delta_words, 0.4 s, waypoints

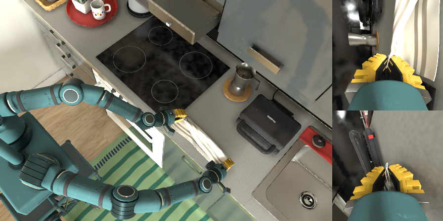R 327 1290 380, 72 38 58, -29 93 -24, 1. L 121 1275 615, 87 37 34, -34 93 -14, 0. Camera 2226, 3 89 45, 100 -3 0

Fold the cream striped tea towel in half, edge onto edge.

L left 25 down 8 near 22 ccw 10 tipleft 1 close 1
